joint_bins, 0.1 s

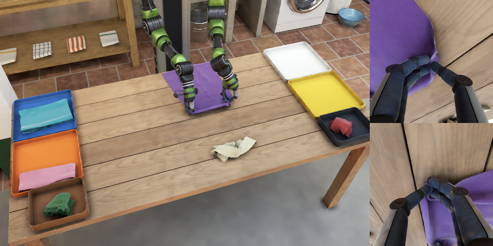R joints -13 14 69 -13 -41 -161, 621 -120 35, 7 0 -100, -100 0 -7, 0, tips 0 -9 146, 12 4 148, -12 4 147. L joints -18 20 61 -41 -61 -106, 623 115 36, 7 0 -100, 74 67 5, 0, tips 0 7 145, 12 -12 146, -12 -10 147. Torso joints 743. Base. Camera 1872 -564 1393, -64 21 -74, 32 95 0

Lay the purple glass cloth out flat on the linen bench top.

128 128 128 129 128 126 0 128 128 128 128 128 128 128 128 128 128 129 126 128 128 129 0 128 128 128 128 128 128 128 128 128 128 128 128 128
